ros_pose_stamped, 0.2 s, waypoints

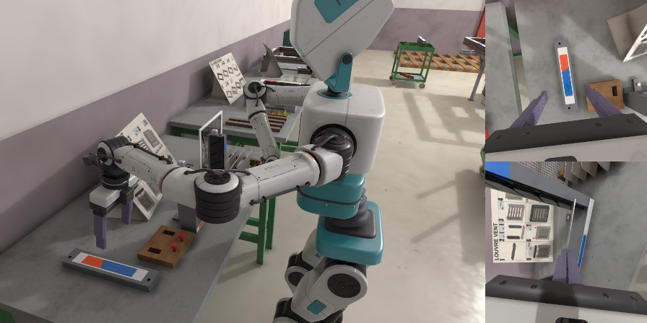R 432 7 91, 82 -1 -58, -58 1 -82, 1. L 580 399 173, 20 0 -98, 0 -100 0, 95. Base. Camera 47 966 772, 26 -84 -47, -95 -30 2
right_pose: {position: {x: 0.4320, y: 0.0072, z: 0.0911}, orientation: {x: -0.625, y: 0.630, z: -0.327, w: 0.325}}
right_gripper: {position: 0.0011}
left_pose: {position: {x: 0.5805, y: 0.3991, z: 0.1731}, orientation: {x: -0.995, y: 0.001, z: -0.100, w: 0.002}}
left_gripper: {position: 0.0949}
base: {forward: 0.0000, left: 0.0000, turn_left: 0.000}

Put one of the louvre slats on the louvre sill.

right_pose: {position: {x: 0.4366, y: 0.0069, z: 0.0886}, orientation: {x: -0.625, y: 0.630, z: -0.326, w: 0.325}}
right_gripper: {position: 0.0000}
left_pose: {position: {x: 0.5806, y: 0.3995, z: 0.1736}, orientation: {x: -0.995, y: 0.001, z: -0.099, w: 0.002}}
base: {forward: 0.0001, left: 0.0000, turn_left: 0.000}
